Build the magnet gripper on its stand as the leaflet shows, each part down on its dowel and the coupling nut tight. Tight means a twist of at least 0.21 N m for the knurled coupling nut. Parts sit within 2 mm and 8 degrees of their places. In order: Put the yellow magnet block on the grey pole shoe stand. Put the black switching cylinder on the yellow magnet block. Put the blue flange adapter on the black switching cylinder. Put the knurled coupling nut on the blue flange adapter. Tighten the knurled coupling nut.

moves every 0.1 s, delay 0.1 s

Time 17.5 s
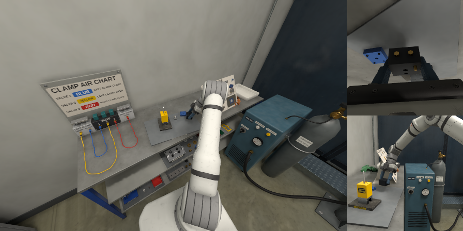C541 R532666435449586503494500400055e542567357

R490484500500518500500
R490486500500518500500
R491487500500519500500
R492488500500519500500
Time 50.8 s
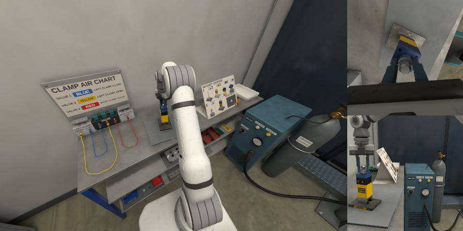C541 R482636426500600499561500421030e504546341

R501501499500557499500
R501500499500556500500
R501500499500556500500
R501500499499556500500
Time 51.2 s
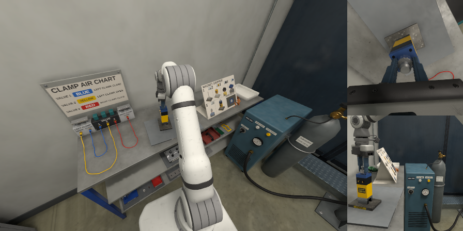C541 R483637425500600500482500402030e505546340

R501500499499556500500
R501500499499556500500
R501501499499555500500
R501501499499555500500
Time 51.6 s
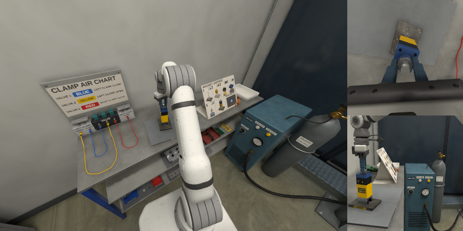C541 R483637424499600500415500447030e505546340

R500501499499556500500
R500501499499556500500
R500501499499556500500
R500500499500556500500
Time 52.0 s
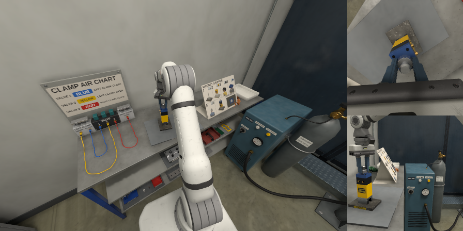C541 R482637424500600500404500527030e504546340

R500500499500556500500
R500500499500556500500
R500500500500555500500
R500500500500555500500
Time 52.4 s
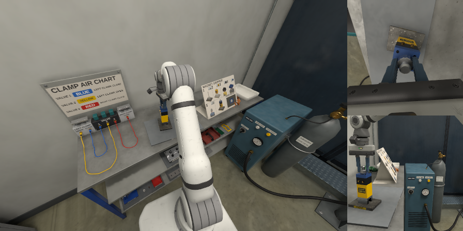C541 R481637424500600500455500589030e504546340

R500500500500556500500
R500500500500556500500
R500500500500556500500
R500500500500556500500
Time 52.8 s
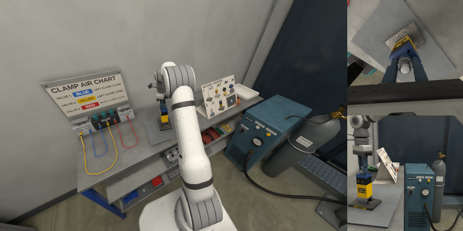C541 R481637425500600500536500593030e504546341

R500501500500548500515
R500500500500510500511
R500500500500469500500
R500500500500448500500
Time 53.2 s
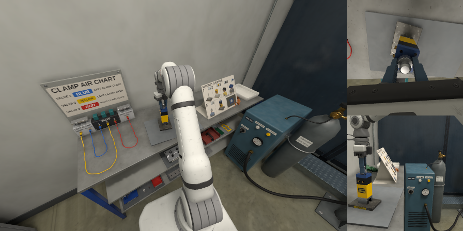C541 R481637425500600500579500561031e504546341

R500500500500444500500
R500499500500445501500
R500499500500445501500
R501499500500445500500
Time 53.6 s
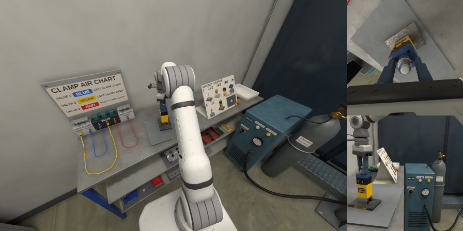C541 R481637425500600500513500599041e504546341

R501499499500445500500
R500499499500445500500
R501500500500445500500
R500500500500445500500
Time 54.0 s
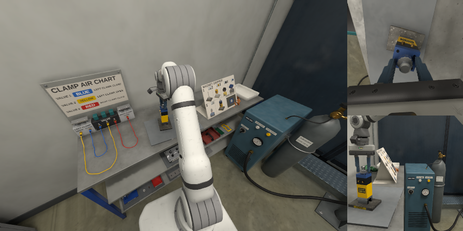C541 R482636424500600500436500577041e504546340

R500500499500445500500
R500499499500445500500
R501499499500445500500
R500500500500445500500
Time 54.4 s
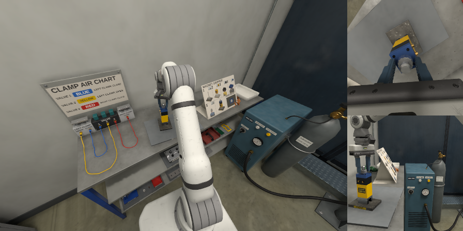C541 R482636424500600500400500505041e504546340

R500500500500445500500
R500500500500445500500
R500500500500445500500
R500500500500445500500
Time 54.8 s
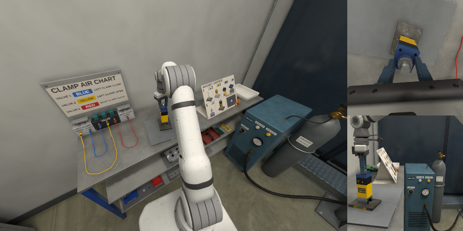C541 R483636424500600499428499430041e504546340

R500500500500445500500
R500499500500445500500
R500499500500445500500
R500500499500445500500
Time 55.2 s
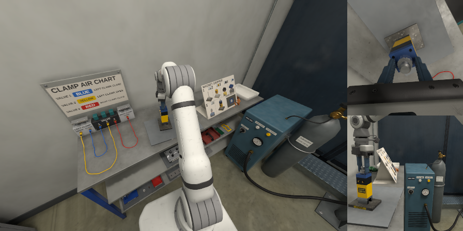C541 R483637425500600499502499400041e504546341

R500500499500445500500
R500500500500445501500
R500500500500445501500
R501500500500445500500
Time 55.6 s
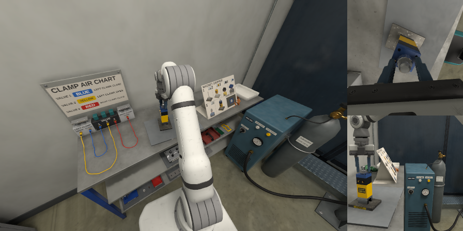C541 R482637426500600499575499434041e504546341

R500499500501448500485
R500499500500466500500
R500500500500485500500
hold
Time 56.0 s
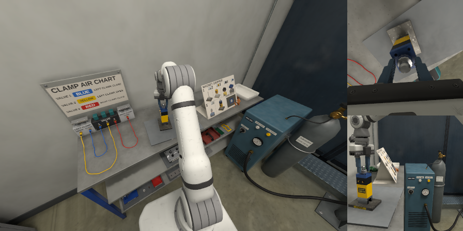C541 R481636426500600500600500497038e504546341

hold
R501500500500500500500
R501500500500500500493
hold
R501500500500500500504
hold
R501500500500504500500
R501500500500523500500
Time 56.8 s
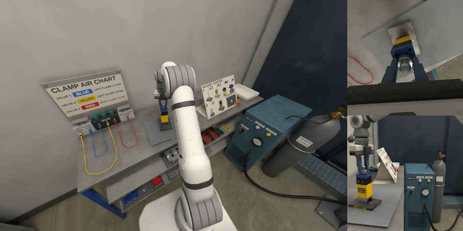C541 R481636426500600500600500501030e504546341

R501500500500544500500
R501500500500554500500
R501500500500555500500
R500500499500555500500
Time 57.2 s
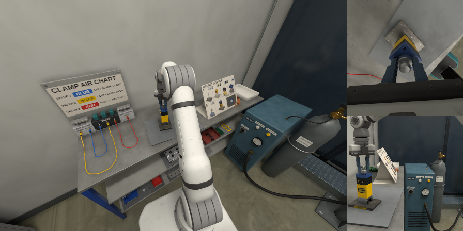C541 R482636426500600500586500450030e504546341

R500500499500556500500
R500500499500556500500
R500500499500555500500
R500500499500555500500
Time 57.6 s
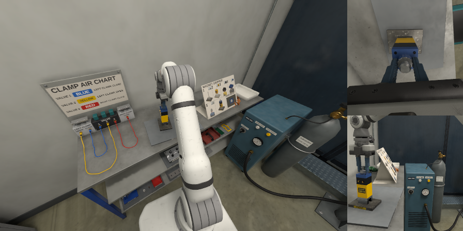C541 R483637425500600500521500402030e504546340

R500500499500556500500
R501499499500556500500
R501499499500555500500
R501499499500555500500
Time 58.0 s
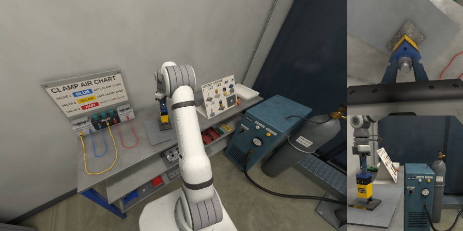C541 R483637425500600500443500418030e504546340

R501499499499555500500
R501499499499555500500
R501500499500556500500
R501500499500556500500
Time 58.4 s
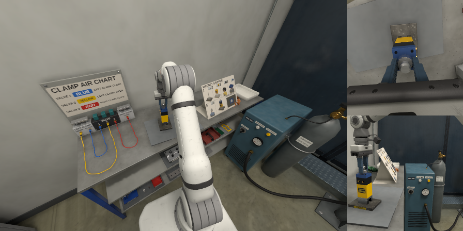C541 R483637424499600500401499486030e504546340

R501500499500555500500
R501500499500555500500
R501500499499556500500
R501500499499556500500
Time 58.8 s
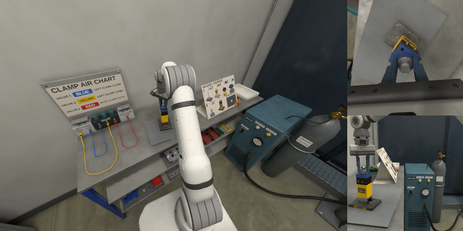C541 R482637424499600500423499564030e504546340

R501500499500555500500
R501500499500555499500
R501501500499556499500
R501501499500556500500
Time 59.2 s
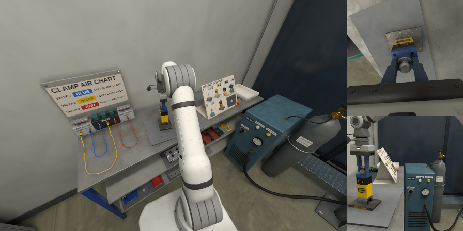C541 R481637424500600500495500600030e504546340

R501501499500555500500
R501501500500555500500
R501501500500548500514
R501501500500510500511
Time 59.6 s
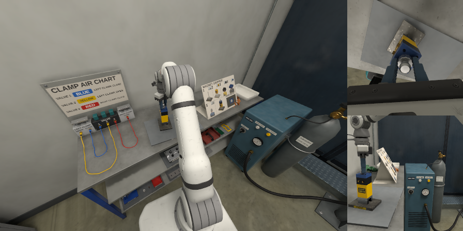C541 R481637425500600500570500571030e504546340

R501501500500469500500
R501501500500448500500
R500499500500444500500
R500499500500445500500
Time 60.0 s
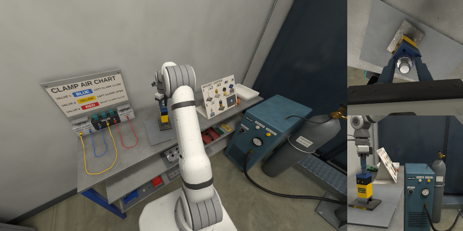C541 R481637425500600500551500586041e504546340

R500499500500445500500
R500499500500445500500
R499499500500445500500
R500500500500445500500
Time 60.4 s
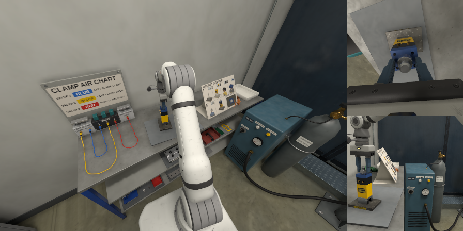C541 R481637424500600500472500596041e504546340

R500501500500445500500
R500500500500445500500
R500500499500445500500
R500500499500445500500
